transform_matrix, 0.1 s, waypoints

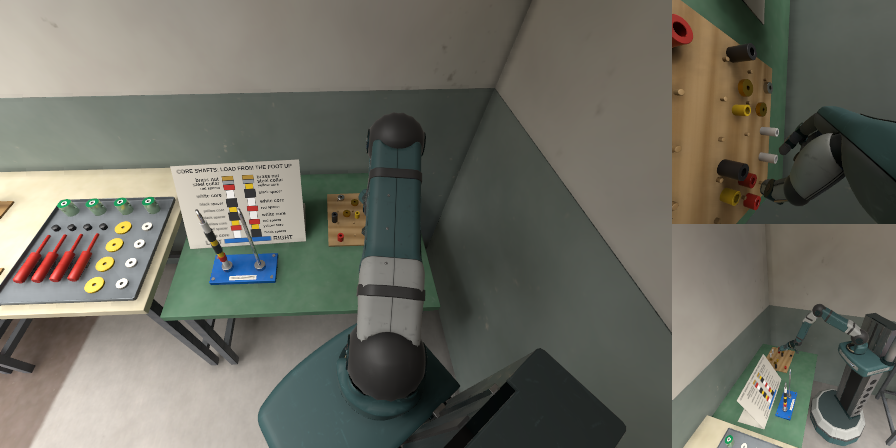R 511 -419 827, -1 -64 -77, 100 -1 -1, 24, tips 15 19 124, 16 74 125, 7 44 74. Base. Head -36 52. Camera 2 129 1645, 50 -36 -78, -58 -81 0
matrix: 0.006 1.000 -0.012 0.511 0.768 -0.012 -0.640 -0.419 -0.640 -0.005 -0.768 0.827; gripper: 0.024; thumb: 0.015 0.019 0.124; index: 0.016 0.074 0.125; middle: 0.007 0.044 0.074
base: 0.000 0.000 0.000
head: -0.621 0.902

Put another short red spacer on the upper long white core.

matrix: 0.072 0.995 -0.063 0.513 0.763 -0.096 -0.639 -0.497 -0.642 -0.002 -0.767 0.812; gripper: 0.025; thumb: 0.016 0.019 0.124; index: 0.016 0.075 0.125; middle: 0.007 0.044 0.073
base: 0.000 0.000 -0.001
head: -0.614 0.901
